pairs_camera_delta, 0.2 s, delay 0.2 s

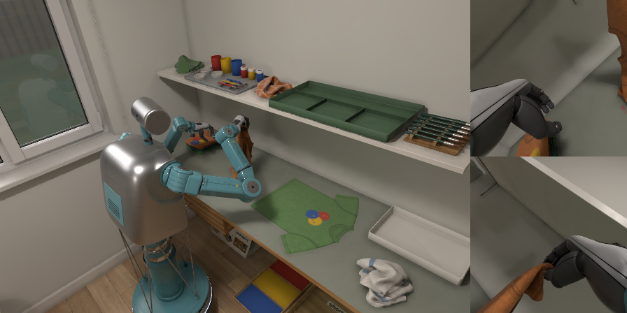R 49 -150 1671, 42 25 87, 29 -95 14, 0, tips 13 46 121, 21 57 125, 3 57 124. L -156 -116 1927, 34 66 67, -68 67 -31, 30, tips 15 -24 124, 21 -69 126, 4 -69 125. Base. Camera 1875, -9 -85 -52

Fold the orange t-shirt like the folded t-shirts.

R: position x=+0 y=+0 z=+0 thumb thumb_x=+7 thumb_y=+30 thumb_z=-18 index index_x=-2 index_y=-26 index_z=-13 middle middle_x=+2 middle_y=-12 middle_z=-6 | L: position x=+0 y=+0 z=+0 grip=+1 thumb thumb_x=+0 thumb_y=+0 thumb_z=+0 index index_x=+0 index_y=+0 index_z=+1 middle middle_x=+0 middle_y=+0 middle_z=+0 | base forward=+0 left=+0 turn_left=+0.0
